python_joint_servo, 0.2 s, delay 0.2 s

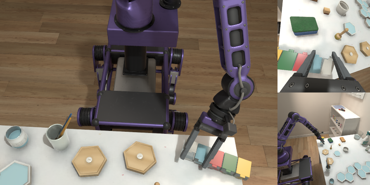R joints -43 45 -9 102 -59 35 -85, 553 207 46, 51 -35 -78, -22 -94 28, 57. Torso joints 55. Camera 868 63 763, -61 -3 -80, -6 100 0
arm.servo_j([-0.743, 0.782, -0.157, 1.776, -1.031, 0.617, -1.485])
arm.gripper.move(0.057)
torso.move(0.055)

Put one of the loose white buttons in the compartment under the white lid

arm.servo_j([-0.754, 0.774, -0.161, 1.788, -1.048, 0.633, -1.501])
arm.gripper.move(0.066)
